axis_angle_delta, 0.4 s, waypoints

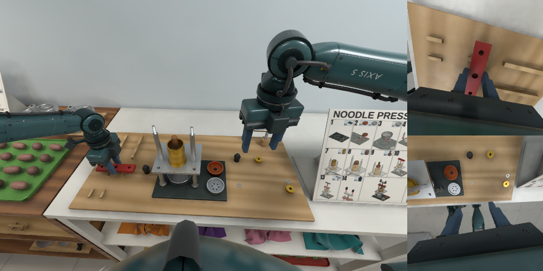R 383 -168 241, -1 -1 -100, 4 -100 1, 60. L 509 278 40, -1 0 -100, 99 -13 -1, 30. Base. Camera 112 -7 537, 73 -7 -68, -9 -100 0

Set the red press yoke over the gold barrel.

right position: 0.0 0.0 0.0
left position: 0.0 -0.1 2.2; rotation: -0.26 -0.96 0.09 0.1; gripper: 2.0
base: 0.0 0.0 0.0
